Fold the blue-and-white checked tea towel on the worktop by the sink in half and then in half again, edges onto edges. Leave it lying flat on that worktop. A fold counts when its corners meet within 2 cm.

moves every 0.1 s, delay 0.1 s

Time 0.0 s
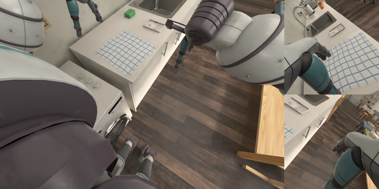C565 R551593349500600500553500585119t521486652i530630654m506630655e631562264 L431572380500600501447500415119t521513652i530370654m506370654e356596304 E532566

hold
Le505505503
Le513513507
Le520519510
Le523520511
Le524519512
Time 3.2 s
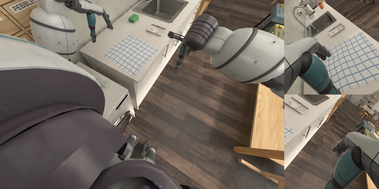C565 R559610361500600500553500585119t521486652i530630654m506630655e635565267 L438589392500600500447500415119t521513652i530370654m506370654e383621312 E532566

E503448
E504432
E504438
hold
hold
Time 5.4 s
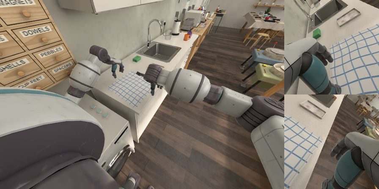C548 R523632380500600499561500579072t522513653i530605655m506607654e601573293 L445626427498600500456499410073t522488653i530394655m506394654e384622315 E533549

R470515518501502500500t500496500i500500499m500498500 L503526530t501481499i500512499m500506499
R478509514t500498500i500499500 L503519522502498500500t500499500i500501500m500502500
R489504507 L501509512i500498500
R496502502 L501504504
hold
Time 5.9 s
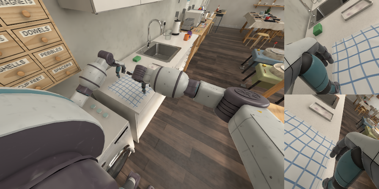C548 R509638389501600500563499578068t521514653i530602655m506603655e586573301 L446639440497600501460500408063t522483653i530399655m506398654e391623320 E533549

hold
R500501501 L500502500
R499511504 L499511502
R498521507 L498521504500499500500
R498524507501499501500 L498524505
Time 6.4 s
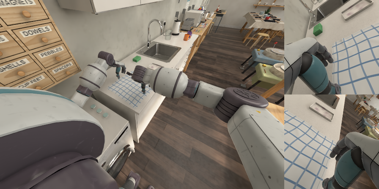C548 R509640390501600500563499578068t521514653i530602655m506603655e585574301 L446640441497600503460501408068t521486653i530398655m506398654e391624320 E533549

R499520506 L498520504501499500500
R500514504 L499513502501499500500
R500510502 L499510500
R500506501 L499507501
R500505500 L499505501
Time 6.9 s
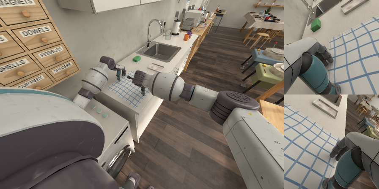C548 R508649392500600501562499578068t521514653i530602655m506603655e582578301 L445649442497600503462502408068t521486653i530398655m506398654e392626317 E533549

R500503500 L500505500
R500503501t500502500i500499500m500498500 Lt500498500i500502500m500502500
Rt500505500i500496500m500495500 L500504500t500494500i500505500m500505500
Ri500495500m500495500
R499500501t500504500i500495500m500495500 Lm500505500
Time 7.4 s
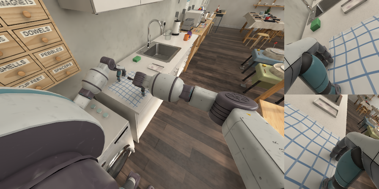C548 R508651393500600501562499578065t521516653i530601655m506601655e582579301 L445650443497600503462501407067t521486653i530398655m506400654e392626318 E533549

R500501501t500504500i500495500m500495500 L500503500i500505500m500505500
R500503501t500504500i500494500m500495500 Lt500495500i500505500m500505500
R500504501t500504500i500494500m500495500 Li500505500m500505500
Rt500504500i500494500m500495500 Lt500495500i500505500m500505500
Rt500504500i500494500m500495500 Li500506500m500505500
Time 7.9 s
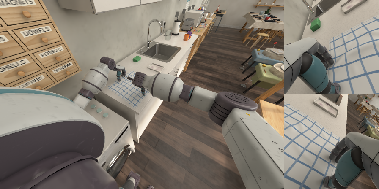C548 R508651393500600501562499578052t521520653i530592655m506593655e582579301 L445650443497600503462501408056t521483653i530404655m506408654e392626318 E533549

R501503501t500505500i500494500m500495500 Lt500495500i500506500m500505500
Rt500505500i500494500m500495500 L500504501t500495500i500506500m500505500
Rt500505500i500493500m500495500 Lt500495500i500506500m500505500
Rt500506500i500493500m500495500 L500504501t500494500i500506500m500505500
Rt500506500i500493500m500495500 Lt500494500i500506500m500505500
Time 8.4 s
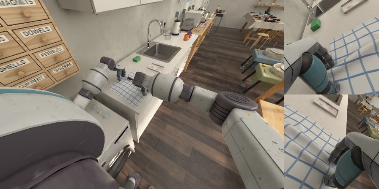C548 R508651393500600501562499578039t521524653i530583655m506585654e582579301 L445650443497600503462501407046t521480653i530411655m506416654e392626318 E533549

Rt500506500i500493500m500495500 Lt500494500i500507500m500505500
Rt500506500i500493500m500495500 L500504501t500493500i500507500m500505500
Rt500507499i500493499m500495500 L500503501t500493500i500507500m500505500
Rt500507499i500493499m500495500 Lt500493499i500507499m500505500
Rt500506500i500493500m500495500 L500504501t500492499i500507499m500505500
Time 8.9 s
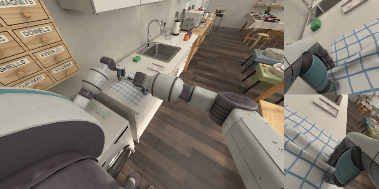C548 R508651393500600501562499578023t522531654i530572655m506577654e582579301 L445650443497600503462501407032t521474654i529420655m506423655e392626318 E533549

Rt499505500m500495500 Lt500492500i500507500m500505500
Rt499504500i500494500m500495500 Lm500505500
R500504501t499506500i500493499m500495500 Lt500493500i500505500m500505500
Rm500495500 Lt500491500i500507500m500505500
Rt499506500m500495500 Lt500490499i500507500m500505500
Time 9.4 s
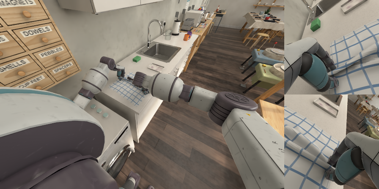C548 R508651393500600501562499578008t522538653i530564655m506569654e582579301 L445650443497600503462501408018t522468654i529429655m506431655e392626318 E533549

Rt499507500m500495500 Lt500490499i500507499m500505500
R501504501t499507499m500495500 Lt499490499i500506499m500505500
Rt500508498i500497499m500498499 Lm500504500
Rt501521493i499488495m500495497 Lt499492499
Rt503532487i499481491m500492495 Lt499492499
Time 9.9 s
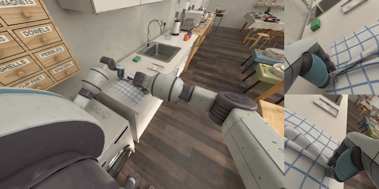C548 R508651393500600501562499578000t522542654i530561654m506562654e582579302 L445650443497600503462501408000t522459654i530438655m506438655e392626318 E533549

Rt504536485i499478489m501491495 Lt499491499
Lt500491498i500504499m500502499
Rm501495497 Lt501479493i499513495m500506497
Rt504534486 L500504502t503467487i499522491m501509495
Lt503463484i499524489m501509494
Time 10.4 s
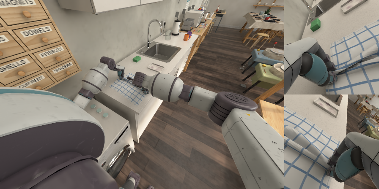C548 R508651393500600501562499578000t522545653i529561654m507559652e582579302 L445649443497600503462501408000t522456654i530438655m506441654e392626318 E533549

hold
R501504501i499477489
hold
L500504501
Li499523489
R500504501
L500504501
R500505501
L501504500
R500504501
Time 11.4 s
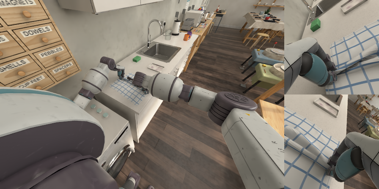C548 R508651393500600501562499578000t522545653i530562655m507559652e582579302 L445650443497600503462502408000t522455654i531438655m507442653e392626318 E533549

hold
L500505501
hold
R499504502 L501505500
hold
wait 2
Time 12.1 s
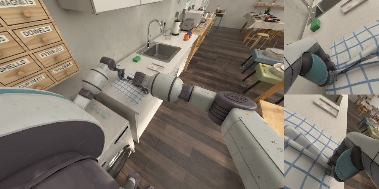C548 R508651393500600501562499578000t522545653i530562655m507559652e581579302 L446650442497600503462502408000t522455654i531438655m507442653e392626318 E533549

L501504500
hold
R499503501 L501505500
hold
hold
R499504501
L501504500
R499504501
L501505500
L501505500
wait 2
R500495501 L502496501
R501485501 L504486503500501500500
R503471501500501500500 L508472507500503500500
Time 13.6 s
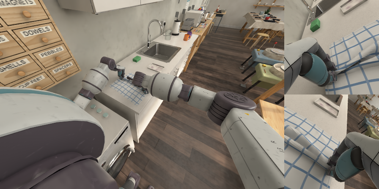C548 R507651393500600501562499578000t522545653i530562655m507559652e581579302 L446649442497600503462501408000t522455654i531438655m507442653e392626318 E533549

R504464499500502501500 L512464508500505500500
R506462497501503501500 L517461510499506500500
R508464498501503501500e510486499 L521463513499507500500
R509467499501504501500 L526466517499509499500
R510471500500504502500 L529471519499511499500
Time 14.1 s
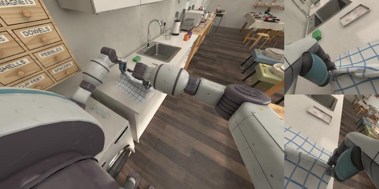C548 R510633393499600503565498576000t522545653i530562655m507559652e586570302 L453632447497600503454501411000t522455654i531438655m507442653e395619328 E533549

R510475500501504502500 L532475520499511499500
R511477500501505502500 L534476520500512500500
R511479500501505501500 L537479519500512500500
R511481501501505501500e507484500 L537480520500512499500
R510484502501505502500e507479500 L538483520499513499500
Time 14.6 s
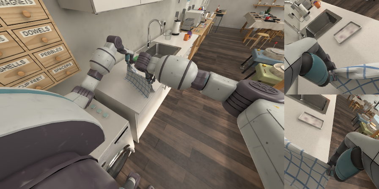C548 R515620393496600505571499571000t522545653i530562655m507559652e590564301 L470619456498600502437500422000t522455654i531438655m507442653e407609344 E533549

R510485503501505502500e507481500 L539485520499513499500
R510487503501505502500 L540487519500513499500
R510489503502505502500 L540489518500513500500
R510489504502506502500 L541489518500513500500
R509490505502506502500 L542488518500513499500
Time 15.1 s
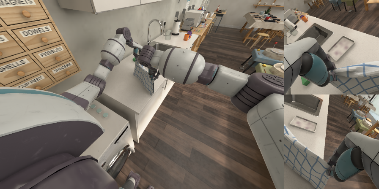C548 R520612394494599509577500564000t522545653i530562655m507559652e594557301 L489611466499600500421499439000t522455654i531438655m507442653e426598357 E533549

R508494506501505502500 L541492516500513499500
R507495506501504501500 L539494514500513500500
R506496505501504501500 L532496512500510500500
R505497504501503501500 L524497509500507500500
R502499502501502501500 L512499504501504500500
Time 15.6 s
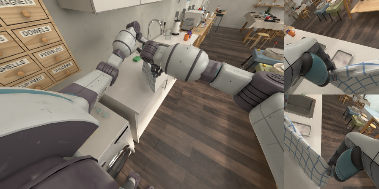C548 R524608397492599512582500557000t522545653i530562655m507559652e594556301 L510607474500600499409499458000t522454654i531438655m507442653e447583366 E533549

R500499501 L504499501
L499500500
hold
L500500500
hold
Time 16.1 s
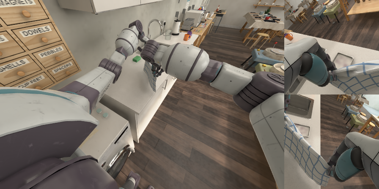C548 R525608398491599513583500556000t522545653i530562655m507559652e595556301 L513606475500600500408500461000t522454654i531438655m507442653e451581367 E533549

hold
hold
hold
hold
hold
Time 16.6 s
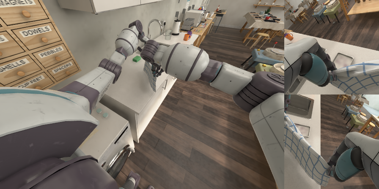C548 R525608398491599513583500556000t522545653i530562655m507559652e594556301 L513607475500600500408500461000t522454654i531438655m507442653e450581367 E533549

hold
hold
hold
hold
hold
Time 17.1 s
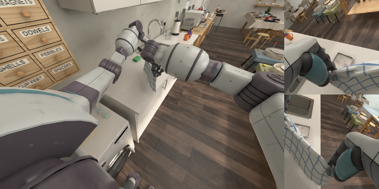C548 R525608398491599513583500556000t522545653i530562655m507559652e594556301 L513607475500600500408500461000t522454654i531438655m507442653e450581367 E533549

hold
hold
hold
hold
hold
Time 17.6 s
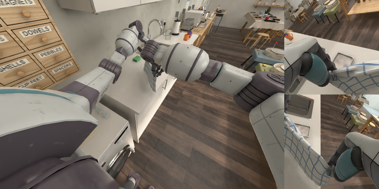C548 R524608398491599513583500556000t522545653i530562655m507559652e594556301 L513607475500600500408500461000t522454654i531438655m507442653e450581367 E533549

hold
R493505500 L492505500
R484511499 L484511500
R474517499e482503509 L474517500
R469519499e478503510 L469519499499500499500
R466519498 L466520497
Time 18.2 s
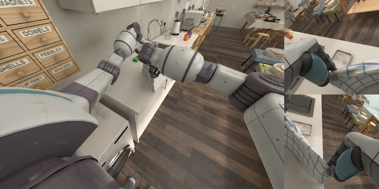C548 R519612397491599512583501556000t522545653i530562655m507559652e590558303 L507610475499600500408499461000t522454654i531438655m507442653e446584366 E533549

R466520495 L465520496
R466519494 L466519495
R465518494 L466519494
R466521494 L467521494
R467522495 L467524494
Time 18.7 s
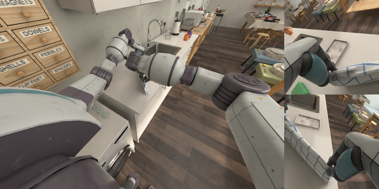C548 R502622395491599513583500556000t522545653i530562655m507559652e577562307 L490620473500600500408500461000t522454654i531438655m507442653e434591362 E533549

R469524495 L469525495
R471526495e475518503 L471526495
R473528495 L472528496
R473528495 L473529496
R474528496 L475529496
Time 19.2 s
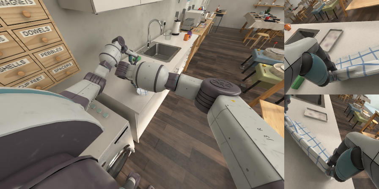C548 R486634393491599512583500556000t522545653i530562655m507559652e565570310 L475633470500600500408500461000t522454654i531438655m507442653e424598357 E533549

R477527496e477523498 L477528496
R482523497e482523496 L481523497
R488518497t504532486 L487517498t503466485m500508496
R493509499t502524490i499485493m499499498 L494508499t502474490i498515493m500502498
Rt501509497i500504500m499508501 L497504499t500491496i499499498m499491500
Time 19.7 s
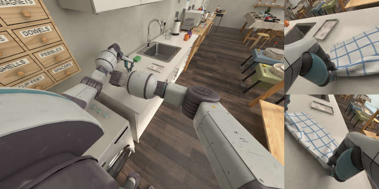C548 R476647391491599512583500556000t522545653i530562655m507559652e554579309 L464646469500600500408500461000t522454654i531438655m506442653e419602353 E533549

R499500500t500497500i500509500m499515503 Lt500503499i499489500m500486501
Rt500495500i500513500m500515503 Lt500506500i499485501m500484502
Rt500492501i500511499m500510501 Lt500509501i499489500m500489502
Rt500496501i500506500m500503500 Lt500504501i500496500m500495501
Ri500501500 Li500501499
